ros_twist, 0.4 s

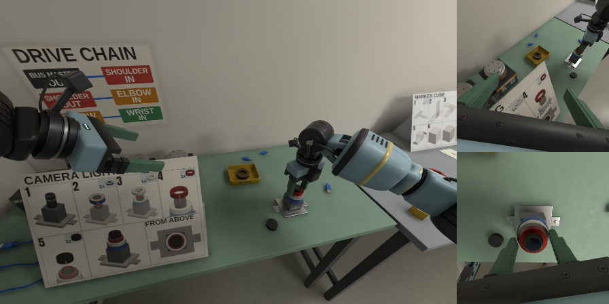R 535 -251 103, -1 0 -100, 40 -91 0, 53. L 456 168 336, 59 -51 -63, -73 -67 -14, 110. Base. Camera 163 -3 546, 80 -3 -60, -4 -100 0

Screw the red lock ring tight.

right_twist: {linear: {x: 0.000, y: 0.000, z: 0.002}, angular: {x: 0.00, y: -0.01, z: 1.99}}
right_gripper: {position: 0.053}
left_twist: {linear: {x: 0.000, y: 0.000, z: 0.000}, angular: {x: 0.00, y: 0.00, z: 0.00}}
left_gripper: {position: 0.110}
cmd_vel: {linear: {x: 0.000, y: 0.000}, angular: {z: 0.000}}
